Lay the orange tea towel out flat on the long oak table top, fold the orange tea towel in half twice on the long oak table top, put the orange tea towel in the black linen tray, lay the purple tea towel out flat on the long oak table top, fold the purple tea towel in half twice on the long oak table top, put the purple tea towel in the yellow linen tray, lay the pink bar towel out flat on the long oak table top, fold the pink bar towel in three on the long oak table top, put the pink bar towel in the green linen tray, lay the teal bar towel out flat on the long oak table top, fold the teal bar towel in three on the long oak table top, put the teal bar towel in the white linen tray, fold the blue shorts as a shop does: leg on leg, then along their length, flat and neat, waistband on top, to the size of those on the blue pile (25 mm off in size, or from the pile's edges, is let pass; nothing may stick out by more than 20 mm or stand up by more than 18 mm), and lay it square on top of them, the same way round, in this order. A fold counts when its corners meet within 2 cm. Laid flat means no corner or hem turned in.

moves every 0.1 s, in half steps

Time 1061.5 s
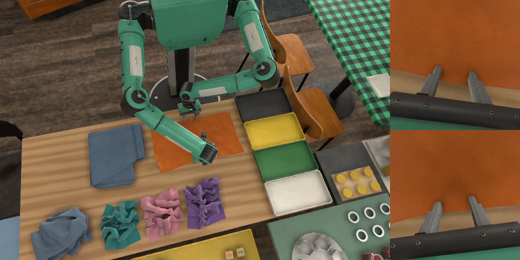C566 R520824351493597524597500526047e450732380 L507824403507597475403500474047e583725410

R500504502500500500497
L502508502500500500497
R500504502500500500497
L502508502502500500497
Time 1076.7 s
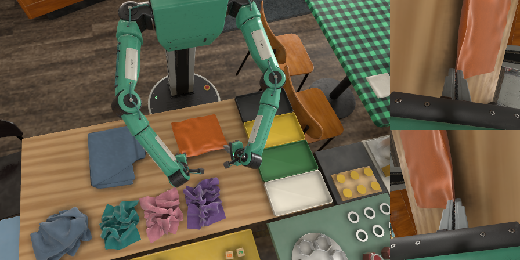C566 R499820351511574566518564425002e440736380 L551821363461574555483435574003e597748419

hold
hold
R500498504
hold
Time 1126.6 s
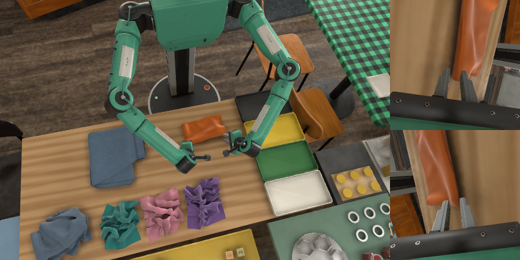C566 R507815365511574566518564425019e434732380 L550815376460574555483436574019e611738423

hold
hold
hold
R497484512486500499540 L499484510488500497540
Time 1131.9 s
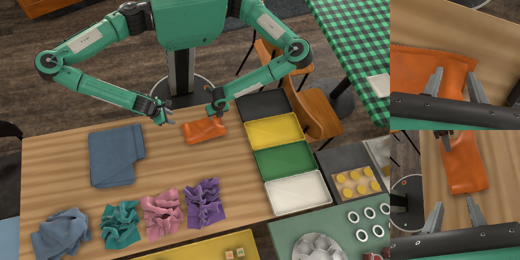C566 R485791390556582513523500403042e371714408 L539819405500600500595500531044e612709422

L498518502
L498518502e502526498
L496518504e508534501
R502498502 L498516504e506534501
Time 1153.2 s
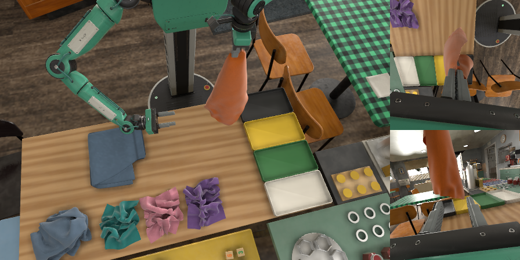C566 R488773382598484508508500400042e369733424 L541679394500600500496500600002e611619456

R502500504500504500500 L502498502500470500500e487488507
R500498502500504498500 L502498504500468500500e489490507
R500498504500504498500 L502500504500468500500e491492505
R500500502500504500500 L502498504500470500500e491490505
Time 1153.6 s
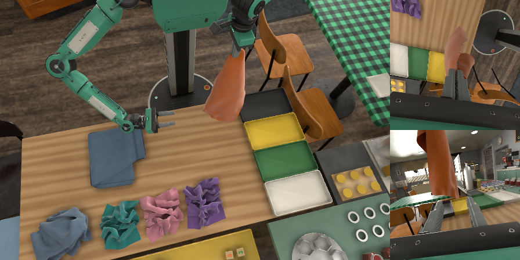C566 R488773382598483505505500400042e369734425 L541679394500600500473500596002e608616458

R502500502500504500500 L502498504500470500500e491490505
R502500502 L502498502500468500500e491490505
R502500504500504498500 L504498502500468500500e489490505
R506502505 L504498504498470500500e489490507
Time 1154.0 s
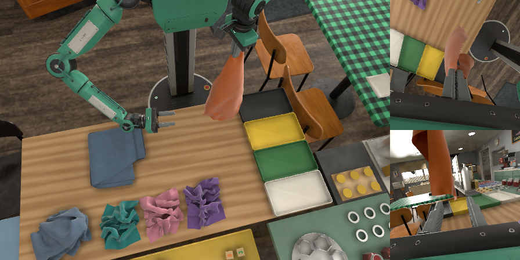C566 R488774382598482502502501400042e369734426 L541679394500600501451500587002e606614460

R510502505498504500500 L502498504498468500500e489490507
R514500505498506500500 L502498504500468500500e487490505
R514500505500506498500 L502498502500468500500e487490505
R514502505500504498500 L502500502500468500500e487490505
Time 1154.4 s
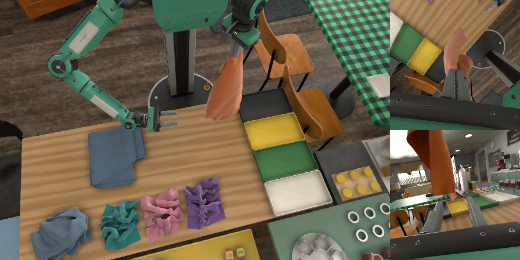C566 R490775383598481499499500400042e369736427 L541679394500600500432500573002e604611462

R514502503500504498500 L502498504500468500500e489492505
R514502503500506498500 L504498504500468500500e500500498
R514502503 L504498504500466500500e507508493
R512502503500504500500 L504498504500466500500e503504494
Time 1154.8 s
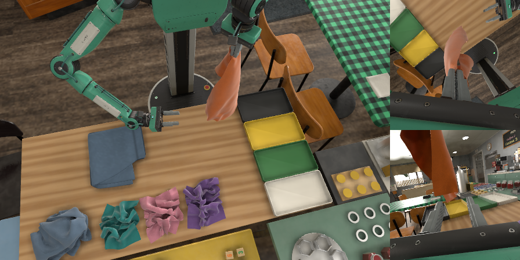C566 R493775383598480496496500400042e371739427 L541679394500600500416500554002e604610462

R512502503498506500500 L502498502500468500500
R512502505498506498500 L500498504500468500500e498502498
R512502505500504498500 L500498504500468500500e507510493
R512502505500504498500 L504500502500468500500
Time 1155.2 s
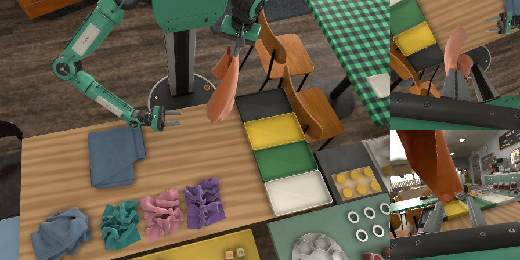C566 R495776383597479492492500400042e372741428 L541679394500600501405500533002e604611462

R514504503500504498500 L504500502500468500500
R512504505500506500500 L502498504498468500500e500500498
R511502507500506500500 L502496504498468500500e509508491
R512502505500504498500 L502498504500466500500
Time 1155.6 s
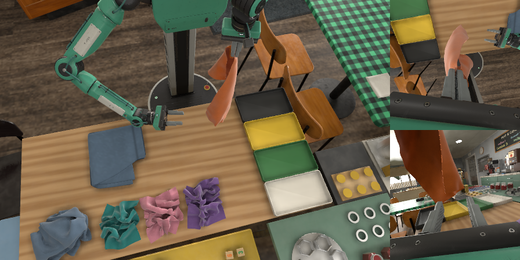C566 R497777384597478488488500401042e373744430 L541679394500600500400500509002e604611462

R514504503498504498500 L504500502500466500500
R514502503498504498500 L502498502500468500500
R512502503500506498500 L500498504500468500500e498502498
R512502503 L500498504500468500500e507510491
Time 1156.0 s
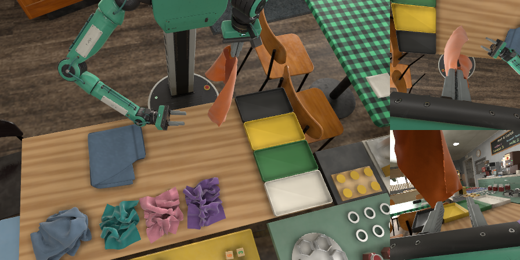C566 R500778384596476485485500401042e375747431 L541679394500600500401500484002e603610463

R514502503500504500500e509522513 L504500502500468500500
R514502503498506500500e510526519 L504498502500468500500
R511504507500506498500e510524519 L502498504500466500500e500500496
R511500507500504498500e510522517 L499496506500466500500e509510491
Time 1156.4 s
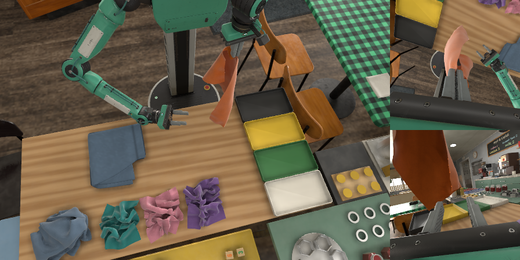C566 R502779385595475482481500402042e376752434 L541679394500600500408500461002e603610463

R512502505500504498500e512524517 L502498504500468500500e503506494
R512502503500504498500e512524517 L502498502500468500500e494498499
R512502505498506498500e512522517 L500498502500468500500e498500496
R512502505e512522517 L500498504500468500500e507508493
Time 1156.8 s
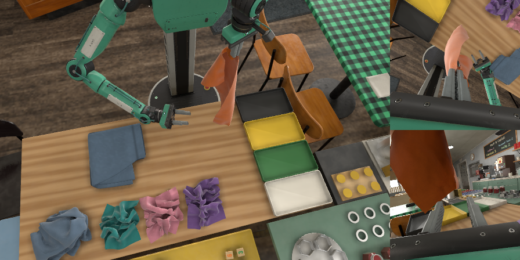C566 R504780385594474479478500402042e378756439 L541679394500600500420500440002e603610463

R510500503500504500500e513520515 L502500504500470500500e505504494
R508500503e507512509 L504500502500480500500
R504498502500502500500e504504500
L500498504
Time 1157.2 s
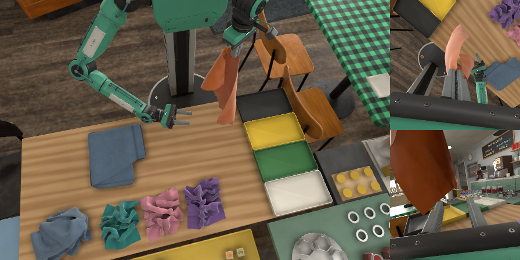C566 R506780385594474477476500403042e380759441 L541679394500600501428501431002e603610462

R500498502
hold
hold
hold
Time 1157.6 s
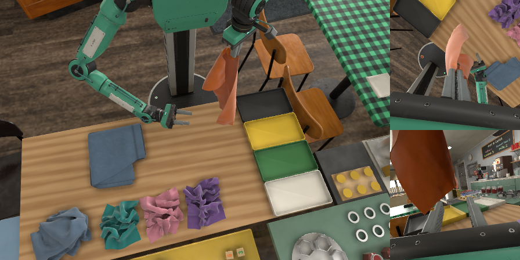C566 R506780385594474477476500403042e380759441 L541679394500600501428501431002e603610462

hold
hold
hold
hold
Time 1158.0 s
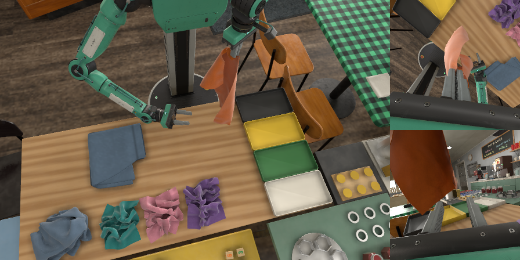C566 R506780385594474477476500403042e380759441 L541679394500600501428501431002e603610462

hold
hold
hold
hold
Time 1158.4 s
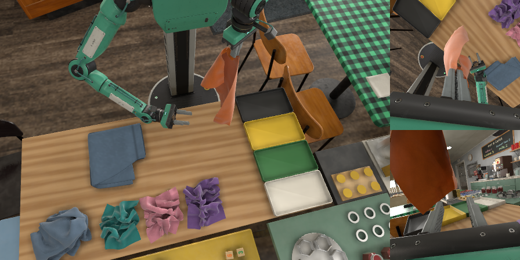C566 R506780385594474477476500403042e380759441 L541679394500600501428501431002e603610462

hold
hold
hold
hold
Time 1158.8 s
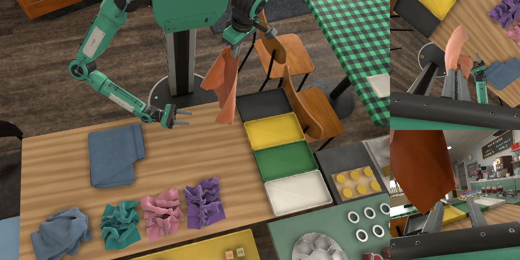C566 R506780385594474477476500403042e380759441 L541679394500600501428501431002e603610462

hold
hold
hold
hold
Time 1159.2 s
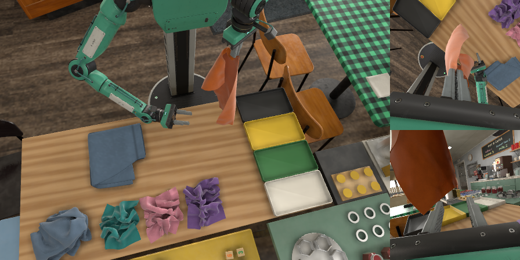C566 R506780385594474477476500403042e380759441 L541679394500600501428501431002e603610462

hold
hold
hold
hold
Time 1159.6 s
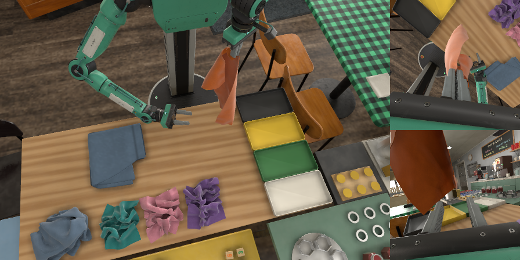C566 R506780385594474477476500403042e380759441 L541679394500600501428501431002e603610462

hold
hold
hold
hold
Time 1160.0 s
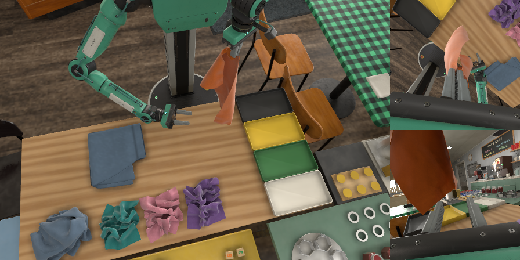C566 R506780385594474477476500403042e380759441 L541679394500600501428501431002e603610462

hold
hold
hold
hold
hold
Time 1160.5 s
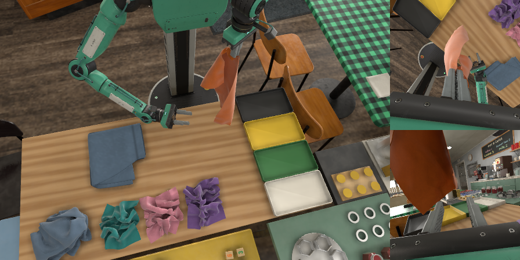C566 R506780385594474477476500403042e380759441 L541679394500600501428501431002e603610462

hold
hold
hold
hold
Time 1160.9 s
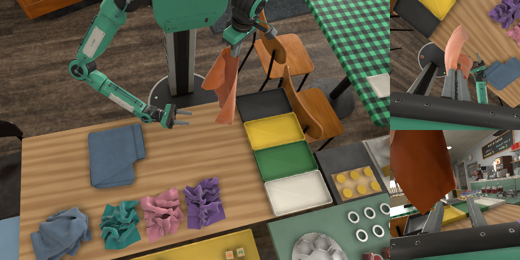C566 R506780385594474477476500403042e380759441 L541679394500600501428501431002e603610462

hold
hold
hold
hold
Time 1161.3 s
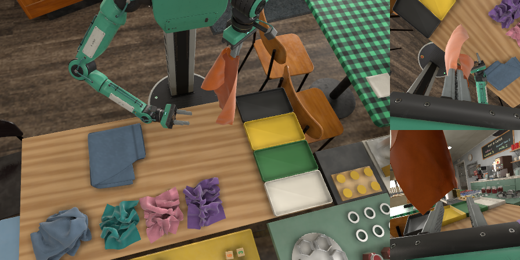C566 R506780385594474477476500403042e380759441 L541679394500600501428501431002e603610462

R527492495e522520500
R552488485e543530494
R560486480
R560486480
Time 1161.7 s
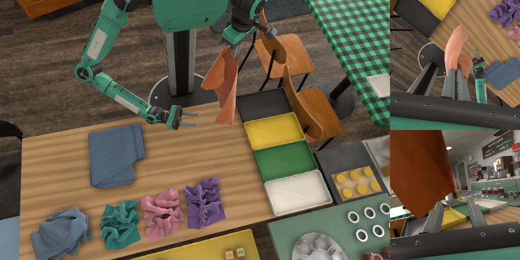C566 R514778382594474477476500403042e386763439 L541679394500600501428500431002e603610462

R560486482
R558486484
R547486489
R537488494
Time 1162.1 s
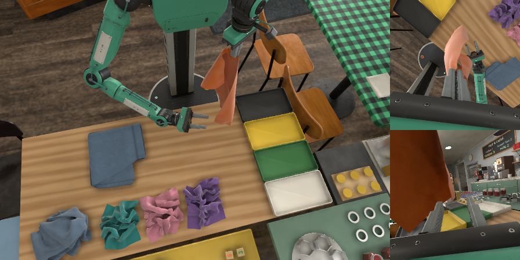C566 R526776378594474477476500403042e396767435 L541679394500600501428501431002e603610462

R531488495
R531490495
R531490495
R531490495
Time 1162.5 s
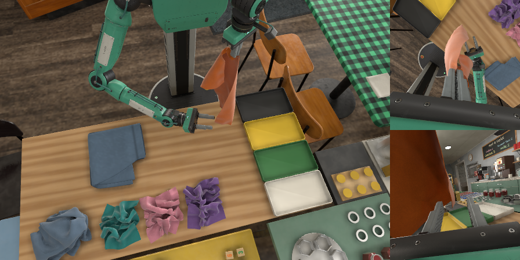C566 R532774376594474477476500403042e401769432 L541679394500600501428500431002e603610462

R528488497
R526490497e527510495
R516494498
hold
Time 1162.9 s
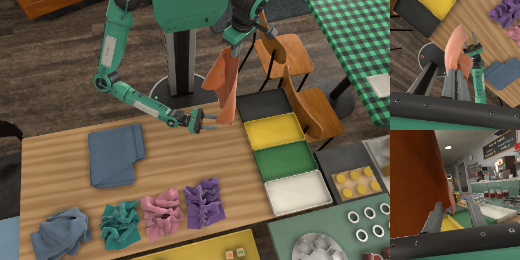C566 R538772375594474477476500403042e406770431 L541679394500600501428500431002e603610463

R500498502
hold
hold
hold
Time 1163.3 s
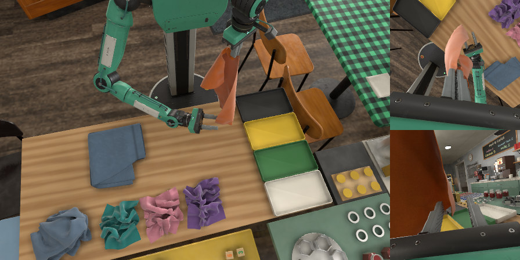C566 R538772375594474477476500403042e406770431 L541679394500600501428500431002e603610463

hold
hold
hold
hold
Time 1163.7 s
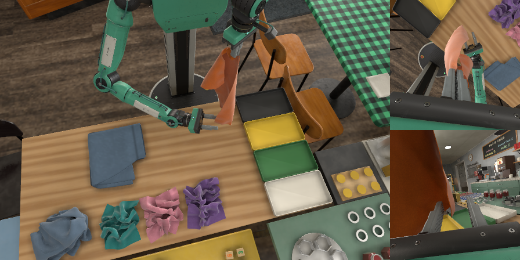C566 R538772375594474477476500403042e406770431 L541679394500600501428500431002e603610463

hold
hold
hold
hold
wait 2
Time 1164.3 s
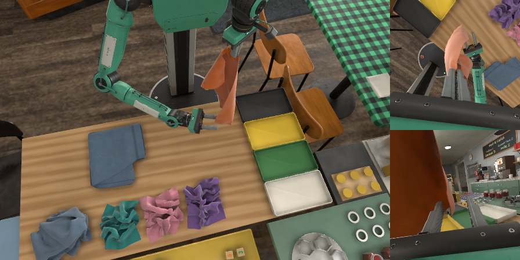C566 R538772375594474477476500403042e406770431 L541679394500600501428500431002e603610463

hold
hold
hold
hold
R500498502500500500497
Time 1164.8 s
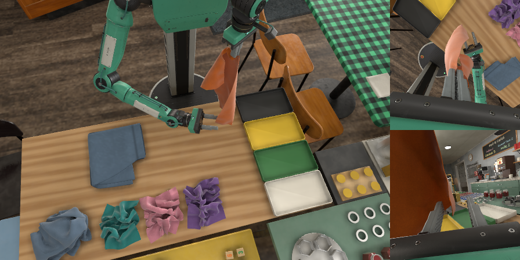C566 R538772375594474477476500403042e406770431 L541679394500600501428500431002e603610463

R500498502500500500496
R500498502500500500497
hold
R500498502500500500497
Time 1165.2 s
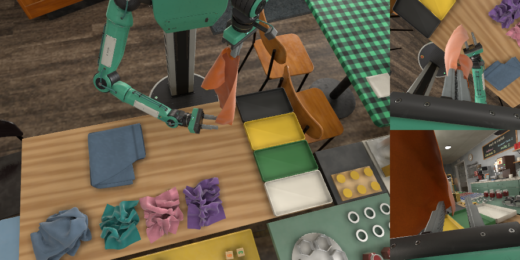C566 R538772375594474477476500403036e406770431 L541679394500600501428500431002e603610463

hold
R500498504500500500497
hold
R500500502500500500497
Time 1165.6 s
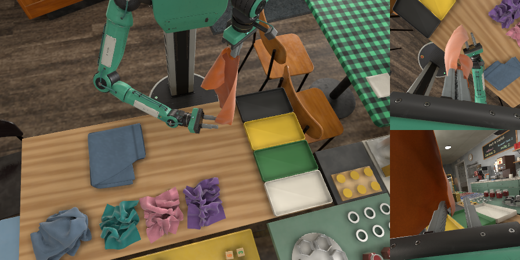C566 R538772375594474477476500403030e405770432 L541679394500600501428500431002e603610463

hold
R502498502498500500497
hold
R500498502500500500497
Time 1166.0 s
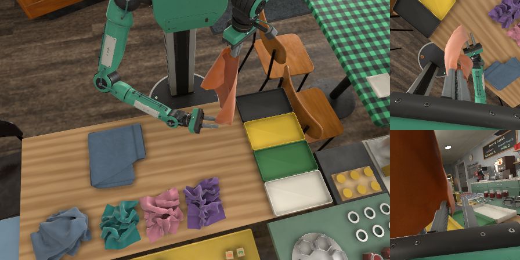C566 R538772375594474477476500403024e406770431 L541679394500600501428500431002e603610463

hold
R500498502500500500497
hold
R500498502500500500497
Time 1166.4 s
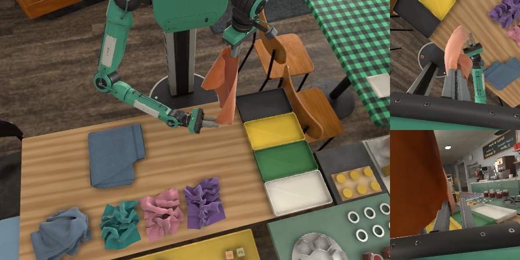C566 R538772375594474477476500403018e406770431 L541679394500600501428500431002e603610463

hold
R500498502500500500497
hold
R500498502500500500497
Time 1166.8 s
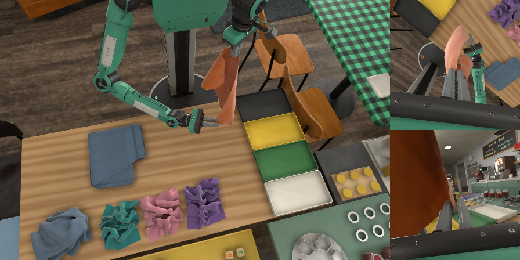C566 R538772375594474477476500403012e406770431 L541679394500600501428500431002e603610463

hold
R500498504500500500497
hold
hold
